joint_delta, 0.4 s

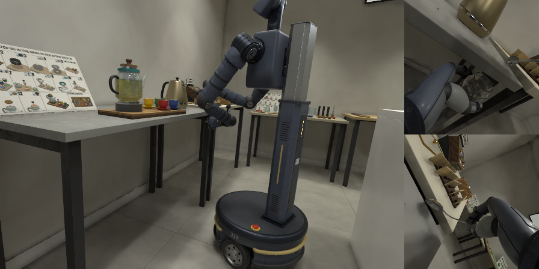R joints 32 -6 -40 84 -65 -115 43, 548 -163 882, -3 -69 -72, 68 -55 49, 0, tips 13 42 124, 23 53 125, 6 55 125, -10 43 56, -22 42 51. L joints 37 11 -102 83 135 77 10, 491 -83 720, 67 -70 -26, -72 -69 0, 56, tips 15 -11 125, 24 -82 125, 7 -83 126, -10 -43 56, -22 -41 51. Torso joints 650. Base. Camera -559 1161 931, 67 -72 -19, -72 -69 7

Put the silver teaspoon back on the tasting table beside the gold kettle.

R502512470480487496539500t503515494i498492497m500493497r500500500l500500500 L500501500503500501499485t503476497i499512499m500514497r500501500l500500500 B500500500
